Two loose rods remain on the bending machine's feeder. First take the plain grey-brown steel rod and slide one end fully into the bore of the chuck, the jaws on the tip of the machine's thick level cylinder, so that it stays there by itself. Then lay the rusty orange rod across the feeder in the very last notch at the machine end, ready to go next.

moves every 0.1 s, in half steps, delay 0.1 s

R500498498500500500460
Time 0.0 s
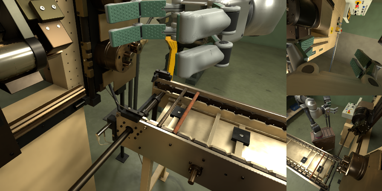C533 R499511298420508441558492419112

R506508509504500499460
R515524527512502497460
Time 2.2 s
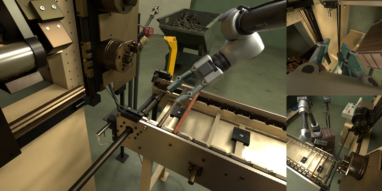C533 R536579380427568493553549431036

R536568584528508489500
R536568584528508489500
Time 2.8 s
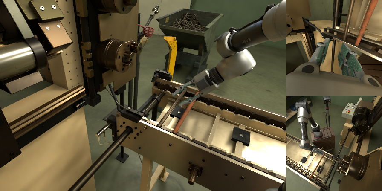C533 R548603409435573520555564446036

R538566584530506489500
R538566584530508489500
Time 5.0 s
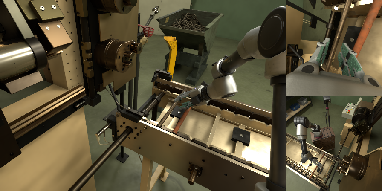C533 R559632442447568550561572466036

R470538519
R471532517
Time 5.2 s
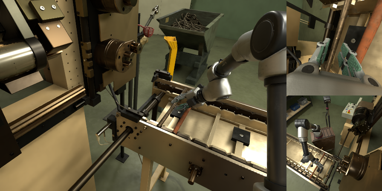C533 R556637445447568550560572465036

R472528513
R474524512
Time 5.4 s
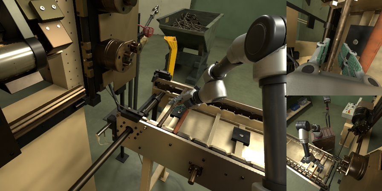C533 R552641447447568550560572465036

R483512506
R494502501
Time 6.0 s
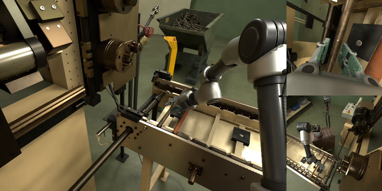C533 R550643448448569551560572465036

hold
R500498498
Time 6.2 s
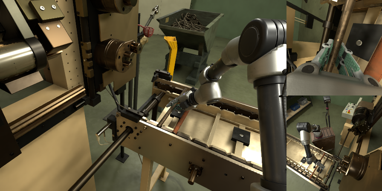C533 R550643448448568551560572465018

hold
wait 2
R500480498
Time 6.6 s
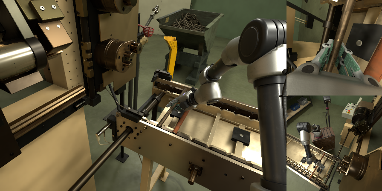C533 R550643448448568551560572465018

R500462498
R500438498
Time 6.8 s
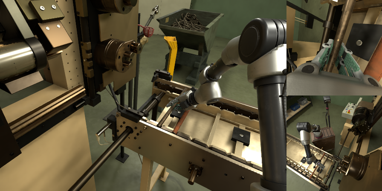C533 R550642448448569550560572465018

R499428496502500500500
R500432498
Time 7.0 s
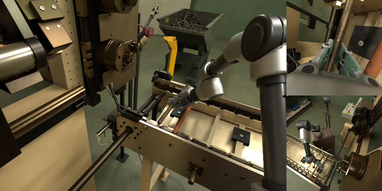C533 R550636448447569550560572464018

R500448498
R500470498
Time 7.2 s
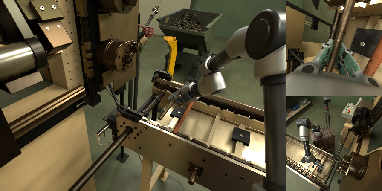C533 R550629448447569550560572465018

R500484498
hold
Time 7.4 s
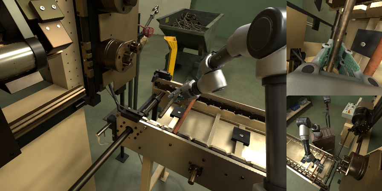C533 R550628448448568551560572465018

hold
R485472489
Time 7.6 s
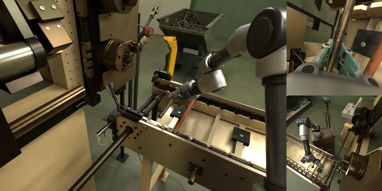C533 R550628448448568551560572465018

R468448479502500501500
R450422469
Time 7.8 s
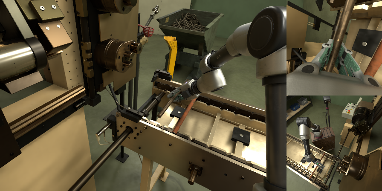C533 R548626447447568551560572465018

R438410465502498501500
R434404464502498501500
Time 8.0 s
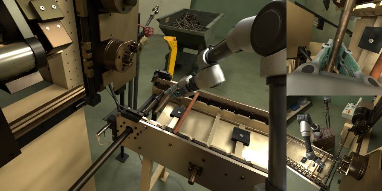C533 R541616443447567551559573465018

R436404464503498503500
R436402464503500503500
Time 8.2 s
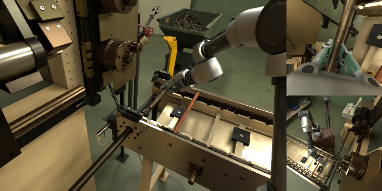C533 R534607440446567552558574466018

R436402464503500503500
R434404462505498503500
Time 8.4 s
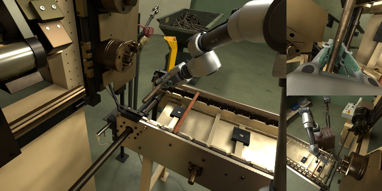C533 R528597437446566552557574466018

R434404462503498503500
R434404464503498503500
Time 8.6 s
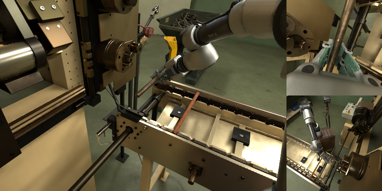C533 R522591434445565553557575467018

R436402464503498503500
R436404464505498503500
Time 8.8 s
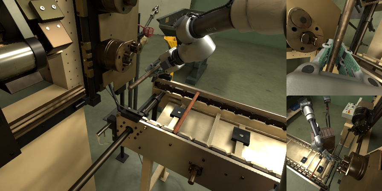C533 R516581431444564553556576467018

R436404462503500503500
R434404464503500503500
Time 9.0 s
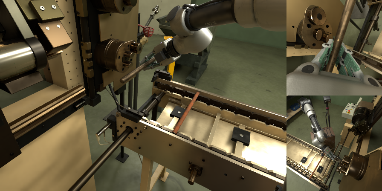C533 R507570426444563553555577468018

R433404466503498503500
R428408474503498503500
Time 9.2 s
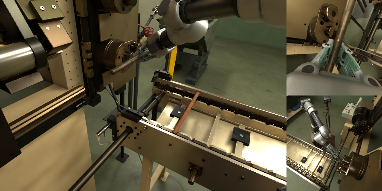C533 R502563424443563554555577468018

R420414482503498503500
R412422494
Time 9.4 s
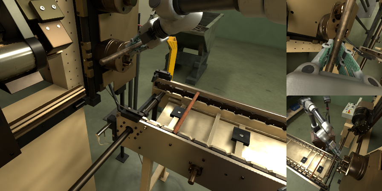C533 R492552422443562554554578468018

R411432506
R425448511
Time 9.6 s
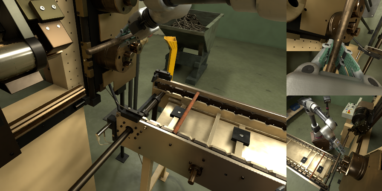C533 R483546423443562554554578468018

R445462509
R472476502503500503500
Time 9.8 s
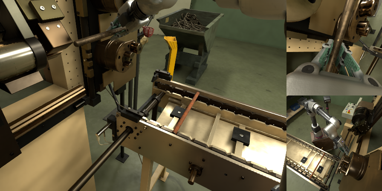C533 R476542424443562554554578469018

R492486500
hold
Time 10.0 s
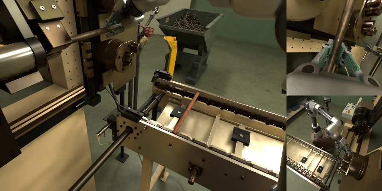C533 R475541424442560555553579469018

hold
hold
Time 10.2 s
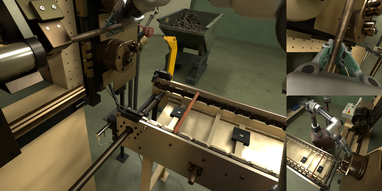C533 R475541424442560555553579469018

hold
R505492497
R507494496
hold
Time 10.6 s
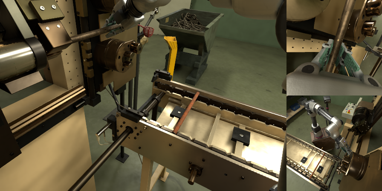C533 R475541424442560555553579469018

hold
hold
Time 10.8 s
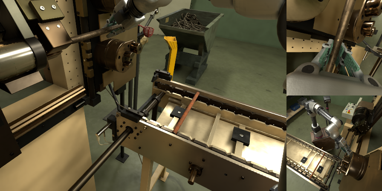C533 R475542424442560555553579469018

R494492485
R485492473
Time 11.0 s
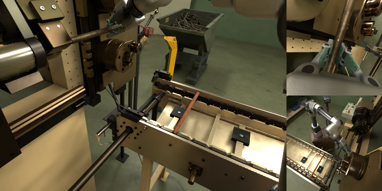C533 R475542424442560555553579469018

R482492467
R485494469500498500500
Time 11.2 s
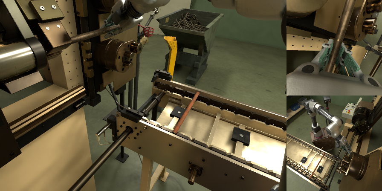C533 R473541421442560555553579469018

R485494471
R487494470
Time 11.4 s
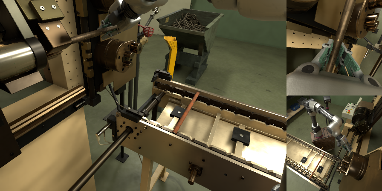C533 R471542419442560554553579470018

R489494470
R490492474
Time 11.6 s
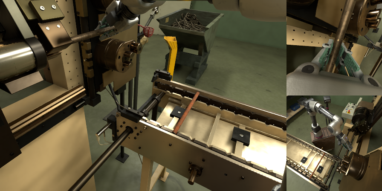C533 R469542415442561554553579469018

R494490483
hold
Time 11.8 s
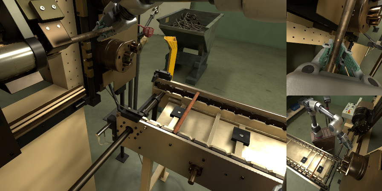C533 R468542414442560554553579469018

hold
R503494497
R501494494
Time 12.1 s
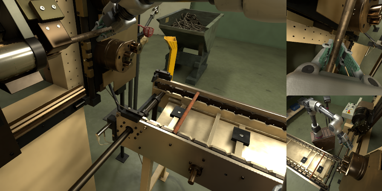C533 R468542414442560554553579470018

R493494477
R482492459
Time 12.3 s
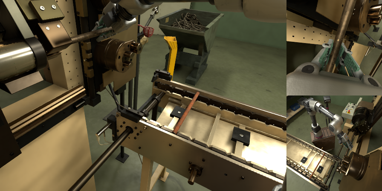C533 R468542413442561554553579469018

R475492446500500500500
R470494441
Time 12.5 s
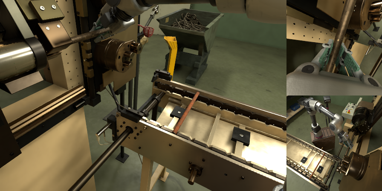C533 R466542410442560555553579469018

R469492439
R472492441
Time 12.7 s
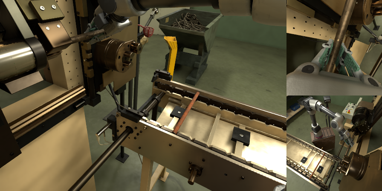C533 R462542403442561555553579469018

R472494441
R473494445
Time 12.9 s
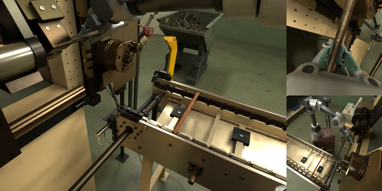C533 R459542397442561555553579469018

R479494454498498500500
R486492464
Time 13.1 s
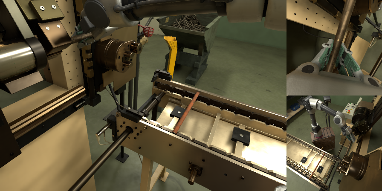C533 R456542393442561555553579469018

R487492472
R490492474
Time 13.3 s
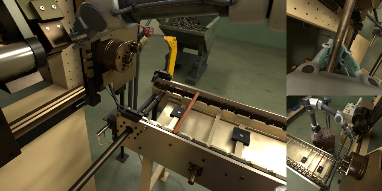C533 R454542389442561554554579469018

R490494476
R492494475
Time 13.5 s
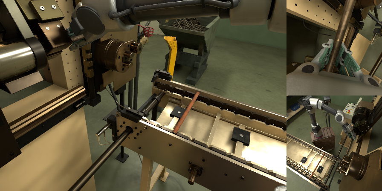C533 R453542387442561554554579469018

R491492478
hold
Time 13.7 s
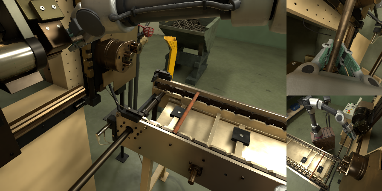C533 R453542387442561554553578469018

hold
R491492479
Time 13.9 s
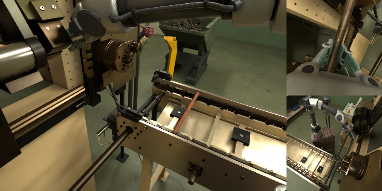C533 R453542387442561554554578469018

R490496482500500500524
R493496489
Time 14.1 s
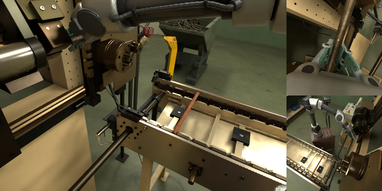C533 R453542387442561554553578469018

R497494497
R501492498
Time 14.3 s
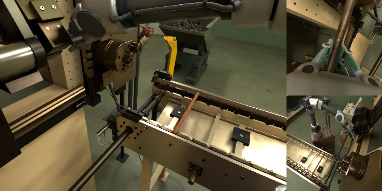C533 R453542387442561554553578468018

R505498503500500500500
hold
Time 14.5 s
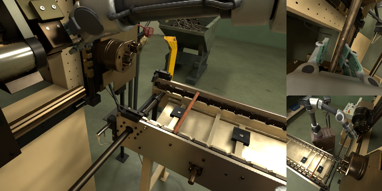C533 R452541386442561554553579469042

R502500500
hold
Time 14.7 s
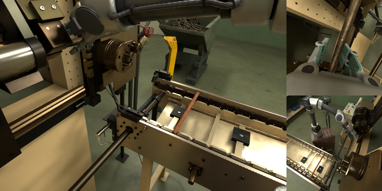C533 R453541387441561554553579469042

hold
R523482493
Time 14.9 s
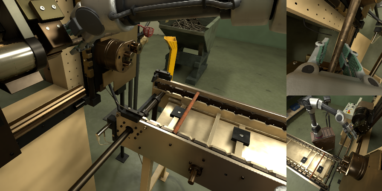C533 R453542387442561554553579469042

R550466486502500500495
R580456481
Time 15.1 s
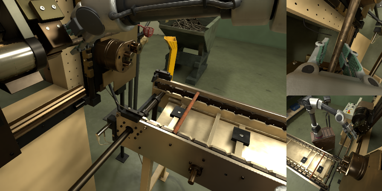C533 R454541387442561554553579469042

R593466486
R599500504500500498505
